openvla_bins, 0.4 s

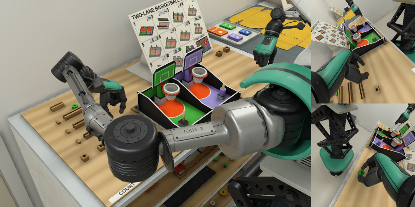R 468 -143 1226, 14 85 51, -69 45 -56, 10, tips 15 29 124, 16 62 125, 7 44 64, -10 42 58, -22 41 52. L -122 29 894, 10 84 54, -70 44 -56, 14, tips 15 -27 124, 15 -68 125, 7 -44 74, -10 -41 66, -21 -39 59. Base. Camera 707, 0 -78 -62

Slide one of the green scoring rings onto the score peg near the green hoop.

95 129 96 128 124 125 0 128 128 128 128 128 128 128 128 128 128 128 128 128 128 128 128 128 128 128 128 128 35 128 128 128 128 128 128 128 128 128 128 128 128 128 128 128 128 128 128
